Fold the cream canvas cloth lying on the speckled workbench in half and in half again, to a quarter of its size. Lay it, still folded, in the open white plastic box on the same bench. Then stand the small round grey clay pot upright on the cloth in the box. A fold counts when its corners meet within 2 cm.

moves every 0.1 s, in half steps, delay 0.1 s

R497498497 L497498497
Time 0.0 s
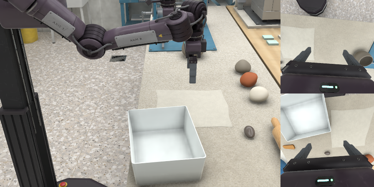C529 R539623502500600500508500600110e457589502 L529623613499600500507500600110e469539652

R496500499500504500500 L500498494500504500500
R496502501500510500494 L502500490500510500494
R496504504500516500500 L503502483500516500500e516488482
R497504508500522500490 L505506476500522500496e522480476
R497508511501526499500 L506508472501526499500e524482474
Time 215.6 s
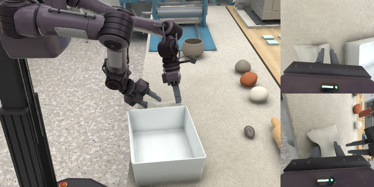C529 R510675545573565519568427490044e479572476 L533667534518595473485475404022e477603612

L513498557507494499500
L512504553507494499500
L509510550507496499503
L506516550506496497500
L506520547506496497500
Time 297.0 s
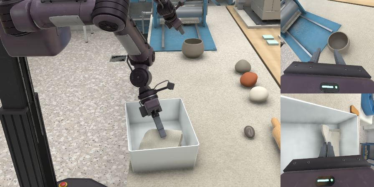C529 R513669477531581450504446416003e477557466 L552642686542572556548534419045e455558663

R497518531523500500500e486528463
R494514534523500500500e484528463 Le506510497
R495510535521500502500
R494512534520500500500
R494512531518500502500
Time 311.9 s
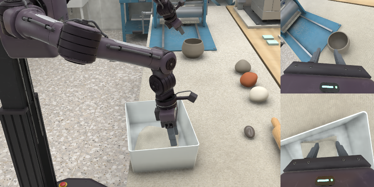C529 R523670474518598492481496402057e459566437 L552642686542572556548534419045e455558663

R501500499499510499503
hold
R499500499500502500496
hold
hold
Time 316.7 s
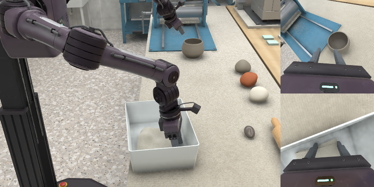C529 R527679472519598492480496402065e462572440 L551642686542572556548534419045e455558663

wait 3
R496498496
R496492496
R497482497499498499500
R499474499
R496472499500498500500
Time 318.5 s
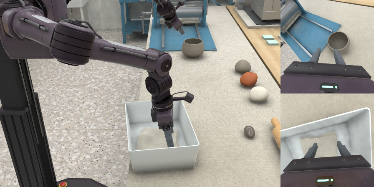C529 R519669473517599499492500400068e456565433 L552642686542572556548534419045e455559663

R496498493500498500500
R493496487500494500500
R489496483500492503500
R486496480501490504500
R489496477501490504500
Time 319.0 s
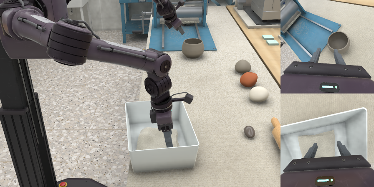C529 R518669471515599499497500400068e455565432 L551642686542572556548534419045e455559663

R490496476500490503500
R490498476500488503500
R490500476500488506500
R490502476500490506500
R490502479500492503500
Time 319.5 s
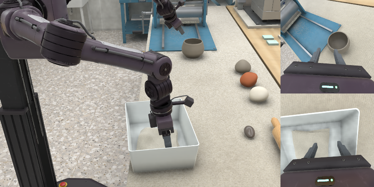C529 R516668465511599501508500400068e452564430 L551642686542572556548534419045e455559663

R492500477499494501500
R495498477
R499498479
R502498479
R503498477
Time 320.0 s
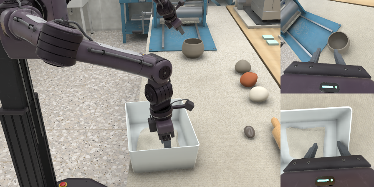C529 R515669459510599501511500401068e450564428 L551642686542572556548534419045e455559663

R505500476
R503500477
R500500477
R500500477
R500502477
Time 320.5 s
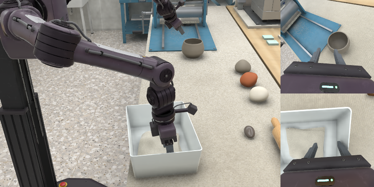C529 R516669453510599501511500401068e448564427 L552642686542572556548534419045e455559663

R502502479e506496503
R500500480
R502498482
R500500483
R502500487
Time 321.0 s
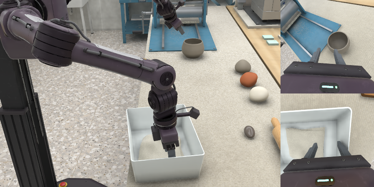C529 R517669448510599501511500401068e448563427 L552642686542572556548534419045e455559663

R500498492
hold
R497498497
R497500497
hold
R497498500 L499498499
R497490506 L503504503
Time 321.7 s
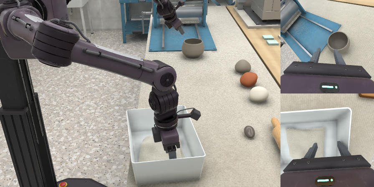C529 R518669447510599501511500401068e448563427 L551642686542572556548534419045e455559663

R497478511 L508510509499500501504
R497464511 L511516517497498503500
R496454507501500499500 L515522521
R496446501501502496500 L517526523500500503500
R496440496500502494500 L517526523500500503500
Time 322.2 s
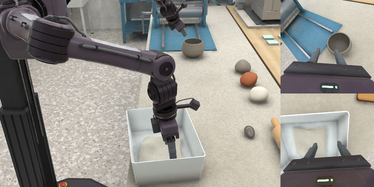C529 R517660449511599501511500401068e446561425 L555647690540573555548534419049e459561661

R496438493502502493500 L515526521
R496440490503504492500 L512526519
R495444486503504492500 L510524516
R493450479503502492500 L511522514500500500503
R495454466504502493500e471488487 L511520514
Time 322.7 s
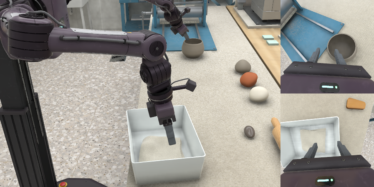C529 R517644446519598502508501400068e436557421 L560655696539574555548535419049e465566655

R495458455507504493500 L508518514
R495466449510504493500 L505516514
R494472450509502494500 L505516514500500500495
R495474452506500494500 L507512513
R495478452506500494500 L504512510
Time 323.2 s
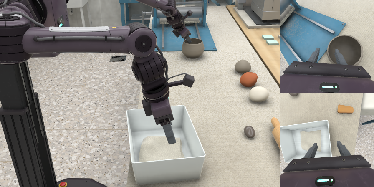C529 R516634434525596508506507400068e426556417 L563660700539574555548535419052e471571649

R495482446507502496500 L503512509500500500505
R495486443507502496500 L500512508
R495490449504500496500 L500508506
R496494456503500497500 L500504503
R498496469503500497500 L499502504
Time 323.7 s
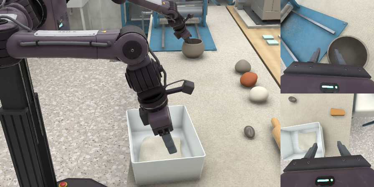C529 R515631419529595514506512401068e420557415 L565664703539574555548535419047e473577644

R498498477
L497498500
R497498497500500500500
L494498500
hold
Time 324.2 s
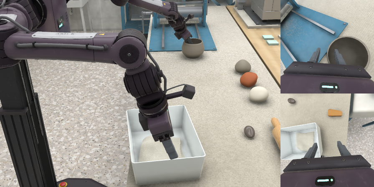C529 R515631415530594515506514401068e420558415 L565664703539574555548535419047e474579642

R497498503
hold
L493496498
R497498500 L490496498
hold
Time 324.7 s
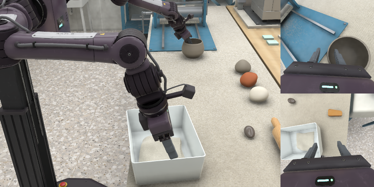C529 R515631415530594515506514401068e420558415 L565664703539574555548535419047e474579642

hold
hold
L499502496499500499492
L499504496
L499504496
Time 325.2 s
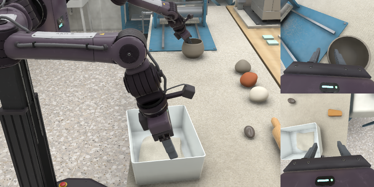C529 R515631415530594515506514401068e420558415 L565665703539574554548534419047e474579643

L497502497
L496500499503500500492
hold
L494498500500500500496
L494498500500500500492
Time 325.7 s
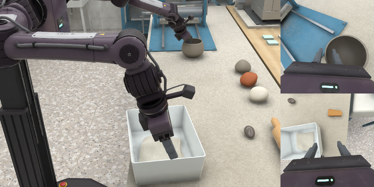C529 R515631415530594515506514401068e420558415 L566666702539574555548535419028e475580641

L493498498500500500492
L493496501500500500492
hold
hold
L493502504503498500492
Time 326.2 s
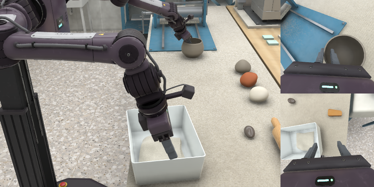C529 R514631415530594515506514401068e420558415 L566665702540574554547533418021e474580642

hold
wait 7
L494502503504498501540
L494502503504498501540
L496502504504498501540
L494502506504498501540
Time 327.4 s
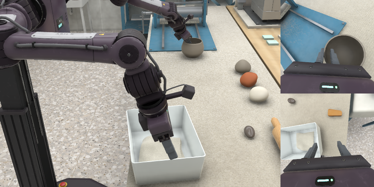C529 R515631415530594515506514401068e420558415 L566665702540575553547533418020e474580642

L493502504504498501540
L496498499503498500527
L494496497
hold
hold
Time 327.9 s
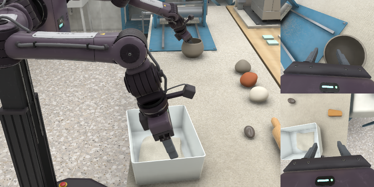C529 R515631415530594515506514401068e420558415 L566666703539574555548534419063e475581641

hold
hold
Re508496503 Le501506499
L494496500
R499494501e508506503 L494494500e500504503
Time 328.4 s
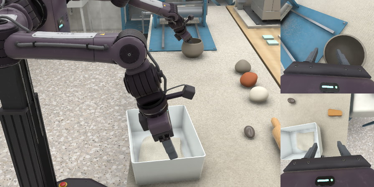C529 R515631415530594515506514401068e420557415 L566666702539574555548535419063e474580642

Re510514502 Le498504507
Re508520503 Le498506510
Re508522503 Le498508510
Re511526503 Le497512511
Re511526503 Le496516510
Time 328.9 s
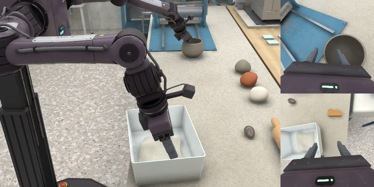C529 R515630415530594515506514401068e420562415 L565666702539574555548534419063e473580646

Re511526503 Le497516508
Re511526503 Le498518507
Re513524504 Le499518504
R497498500e513520504 Le500516500
R497500500e511516503 Le501516499
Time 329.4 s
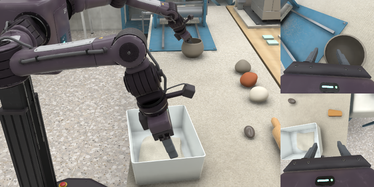C529 R515630415530594515506514401068e421570416 L565666703539574555548534419063e470583650

Re511510503 L497500500e503514497
hold
hold
hold
hold
hold
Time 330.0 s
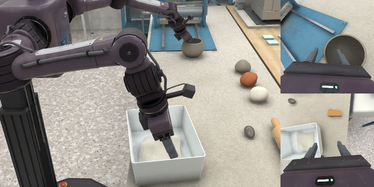C529 R515630415530594515506514401068e421573416 L565666703539574555548534419063e469585651

R497500500 L496500499496498499500
L494502497492494497500
L493506498489490497500
L492508497486488497500
L493510496482488495500
L493510496479488495500
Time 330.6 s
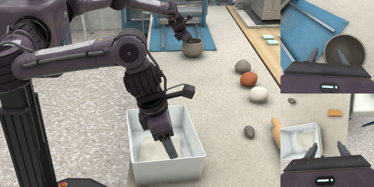C529 R515630415530594515506514401068e421573416 L565667702537577551554527420063e470586651

L492510497482486495500
L492508497482486495500
L492508497482486495500
L492508494480486494503
L490510496482488495500
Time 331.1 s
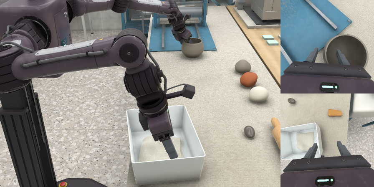C529 R515630415530594515506514401068e421573416 L564670702535584541565510425063e472590648

L493508498486490497494
L496504496490492498500e519518471
L494500494493496498500e510510485
hold
hold
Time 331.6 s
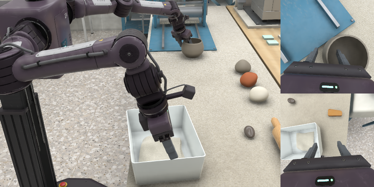C529 R515631415530594515506514401068e421573416 L563673701534588533571499430057e475593643

hold
hold
hold
hold
L493498498500498500500
L493498498500498500460
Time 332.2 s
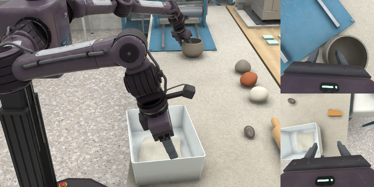C529 R515631415530594515506514401068e421573416 L563673701534588533571498430057e475593643

L494498497500500500460
L493498498500500500460
L492498497500500500460
L492498497501500499464
hold
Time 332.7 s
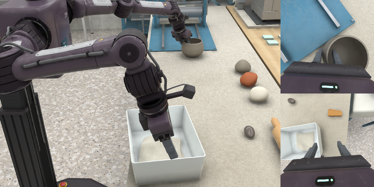C529 R515631415530594515506514401068e421573416 L563673701534588533572499430032e476594642

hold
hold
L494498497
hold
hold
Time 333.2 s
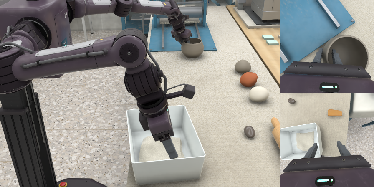C529 R515631415530594515506514401068e421573416 L563673701534588533572499430032e475593644

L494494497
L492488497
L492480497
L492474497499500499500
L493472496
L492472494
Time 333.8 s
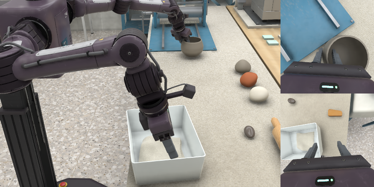C529 R515630415530594515506514401068e421573416 L562670701533588533572499430032e473590647

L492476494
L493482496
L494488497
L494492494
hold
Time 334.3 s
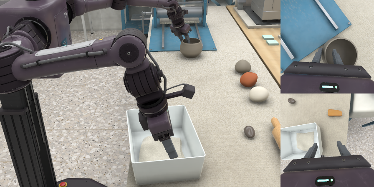C529 R515630415530594515506514401068e421573416 L562665700534588533572498430035e470586650

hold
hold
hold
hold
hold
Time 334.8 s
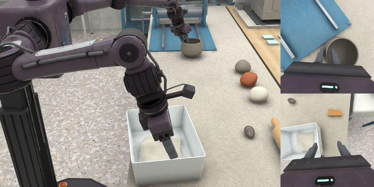C529 R515630415530594515506514401068e421573416 L561664700534588533572499430019e470586651

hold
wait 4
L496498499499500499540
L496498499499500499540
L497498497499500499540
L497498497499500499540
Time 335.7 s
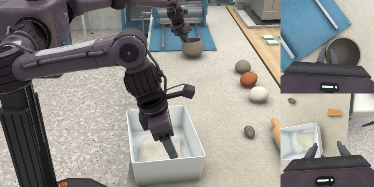C529 R515631415530594515506514401068e421573416 L561664700534588533572499430016e470586651

L494498500500500500529
hold
hold
hold
hold
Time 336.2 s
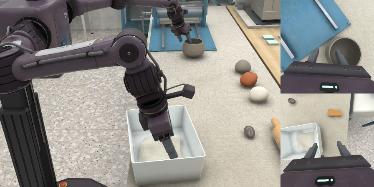C529 R515630415530594515506514401068e421573416 L562664700534588533572499430056e470586651

hold
hold
L494498500
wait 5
L497498497
hold
L496500499
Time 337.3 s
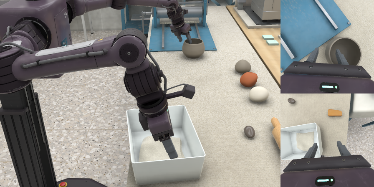C529 R515630415530594515506514401068e421573416 L562664700534588533572499430058e470586651

hold
hold
L497502497
L497508497499500499500
L499512499
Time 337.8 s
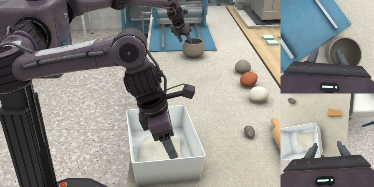C529 R515630415530594515506514401068e421573416 L562665699534588533572498430058e470586650

L500514500499500499503
L503518497
L501518496497500497496
L500516494
L497512497500500497494
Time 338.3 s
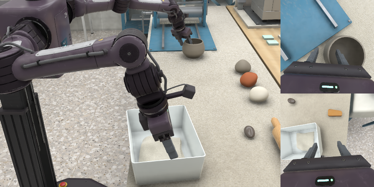C529 R515631415530594515506514401068e421573416 L563670699535588531571496430060e472590648

L497508497500500497500
L497504500
hold
hold
hold
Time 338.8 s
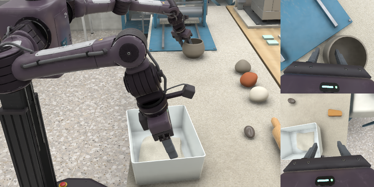C529 R515630415530594515506514401068e421573416 L564672699536588531571495430052e473591647

L494498497500500500460
L493498498500500500460
L494498500500500500460
L496496499
L494498497500500500460
L493498498500500500469
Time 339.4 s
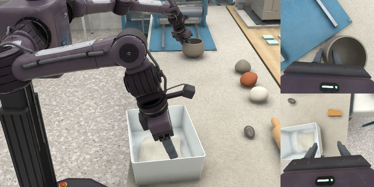C529 R515631415530594515506514401068e421573416 L564672699536588531571495430031e473592646

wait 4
L493496498
L490492498
L492488497
L494484497
L496482496
